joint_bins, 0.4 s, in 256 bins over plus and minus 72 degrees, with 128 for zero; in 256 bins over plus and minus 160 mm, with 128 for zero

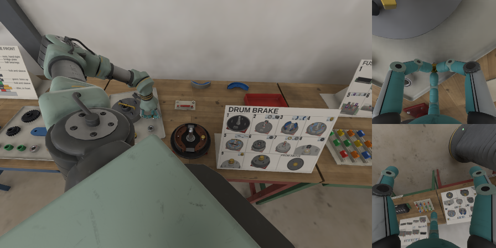R joints -10 123 25 108 -91 110 83, 362 -404 458, 0 0 -100, 0 100 0, 142, tips 0 -82 147, 71 41 147, -71 41 147. L joints 71 87 -114 95 -111 55 44, 286 574 20, 0 1 -100, 68 73 1, 12, tips 0 14 133, 11 -6 133, -13 -7 133. Torso joints 489. Base. Head 48 54. Camera 73 55 675, 39 44 -81, 74 -67 0

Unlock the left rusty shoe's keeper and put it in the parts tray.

128 128 128 128 128 128 128 255 128 128 128 128 128 128 128 128 128 128 128 128 128 128 128 128 37 128 135 130 136 123 131 119 123 132 128 128 128 128 128 128
